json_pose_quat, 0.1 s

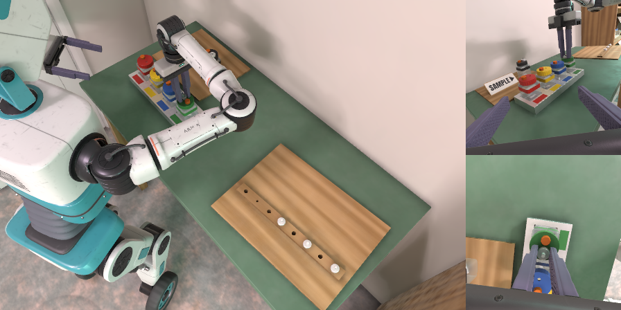R 451 -153 110, 0 0 -100, -91 42 0, 21. L 444 202 119, 33 -92 -21, -94 -33 0, 128. Base. Camera -199 -640 996, 48 23 -84, 43 -90 0
{"right": {"position": [0.451, -0.153, 0.110], "rotation": [0.001, -0.538, 0.843, 0.000], "gripper": 0.021}, "left": {"position": [0.444, 0.202, 0.119], "rotation": [0.363, 0.635, -0.449, 0.514], "gripper": 0.128}, "base": [0.000, 0.000, 0.000]}

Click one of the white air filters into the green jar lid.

{"right": {"position": [0.451, -0.153, 0.109], "gripper": 0.035}, "left": {"position": [0.444, 0.202, 0.118]}}
